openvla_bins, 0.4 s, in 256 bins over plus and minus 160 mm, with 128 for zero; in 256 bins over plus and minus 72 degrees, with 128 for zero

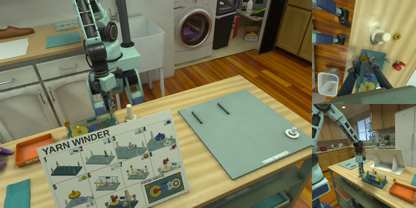R -217 17 1066, 6 79 61, 77 35 -53, 23. Base. Camera 740, -6 -79 -61

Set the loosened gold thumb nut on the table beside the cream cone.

128 128 128 123 62 77 25 128 128 128
